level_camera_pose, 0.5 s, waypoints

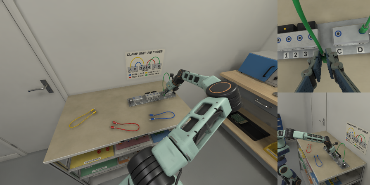R 238 589 730, -25 88 40, 89 5 46, 12. Base. Head -40 39. Camera 1553, 0 63 78, 100 0 0
R560647432475588540589505546012 B500500500 E500500

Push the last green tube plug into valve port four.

R552644435468570564590501544001
